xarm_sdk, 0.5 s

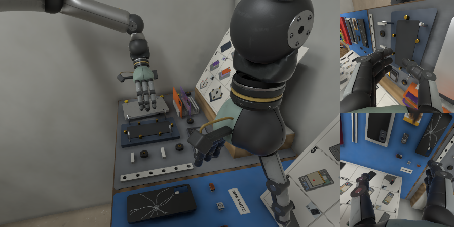R 398 -219 193, 0 0 -100, 0 100 0, 126, tips 0 -75 145, 23 74 147, 0 74 147, -23 74 147. L 475 247 96, -25 -57 -78, 32 71 -63, 21, tips 0 20 145, 23 -19 146, 0 -18 146, -23 -19 146. Base. Camera 188 -349 464, 46 71 -53, 82 -57 -5
right.set_servo_cartesian([398.0, -219.4, 193.2, 180.0, -0.1, -180.0])
right.set_gripper_position(850)
right.move_thumb(0.0, -75.3, 145.1)
right.move_index(23.0, 73.7, 146.7)
right.move_middle(0.0, 73.7, 146.7)
right.move_ring(-23.0, 73.7, 146.7)
left.set_servo_cartesian([475.2, 247.4, 95.9, -141.1, 0.1, 156.2])
left.set_gripper_position(139)
left.move_thumb(0.0, 20.0, 145.0)
left.move_index(23.0, -18.8, 146.1)
left.move_middle(0.0, -18.3, 146.1)
left.move_ring(-23.0, -18.6, 146.3)
base.move(0.0, 0.0, 0.0)

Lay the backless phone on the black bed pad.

right.set_servo_cartesian([397.7, -219.2, 193.4, 180.0, -0.1, -180.0])
right.move_index(23.0, 73.6, 146.8)
right.move_middle(0.0, 73.6, 146.8)
right.move_ring(-23.0, 73.6, 146.8)
left.set_servo_cartesian([518.9, 156.9, 101.7, -158.9, -0.7, 195.5])
left.set_gripper_position(404)
left.move_thumb(0.0, 40.0, 145.1)
left.move_index(23.0, -38.3, 146.2)
left.move_middle(0.0, -37.2, 146.1)
left.move_ring(-23.0, -38.2, 146.4)
